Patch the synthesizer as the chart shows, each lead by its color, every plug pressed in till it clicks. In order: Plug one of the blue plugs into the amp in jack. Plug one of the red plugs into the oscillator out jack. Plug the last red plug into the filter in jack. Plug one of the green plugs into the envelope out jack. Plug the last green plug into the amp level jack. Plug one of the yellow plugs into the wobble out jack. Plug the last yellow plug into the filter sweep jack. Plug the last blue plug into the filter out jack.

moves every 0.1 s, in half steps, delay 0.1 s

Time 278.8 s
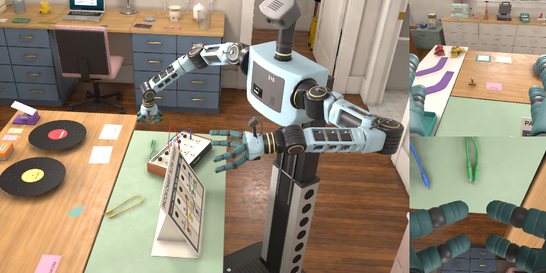C532 R440805760500598521400501496014t519485609i519515609m481515609r481485609e503708751 L515680523401514496496499600112t519566631i519434631m481434631r481566631e645681544

R503564499e498566495 L503566502e500558500
R502568501e498568495 L503568499e500560500
R502568501e498568495 L503568499e500562500
R502564501e499564497 L503564499e498560499
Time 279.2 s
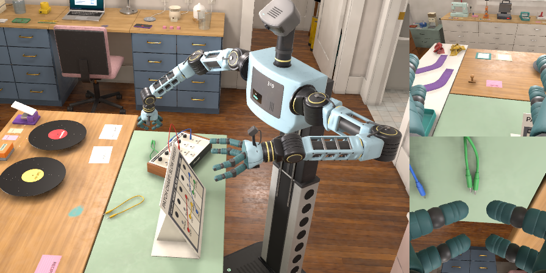C532 R440814759501598521400501496014t519485609i519515609m481515609r481485609e503717750 L515689523401514496496499600112t519566631i519434631m481434631r481566631e645689544

R503562499e499564497 L504562500e500562500
R503556499e500558500 L504558500e498558499
R503554499e500558500 L503556502e498558499
R502554501e500556500 L502554501e498556499
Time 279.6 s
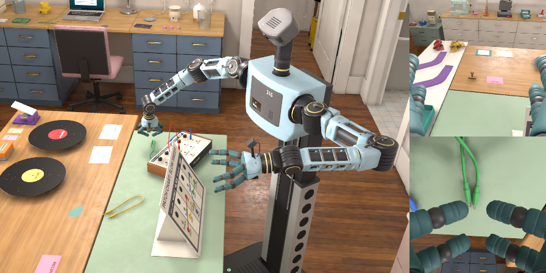C532 R440824759500598521400501496014t519485609i519515609m481515609r481485609e503726750 L515699523401514496496499600112t519566631i519434631m481434631r481566631e645698544

R502548501e501552503 L502548501e498558499
R502534501e502540505 L503534499e498548499
hold
R502506501
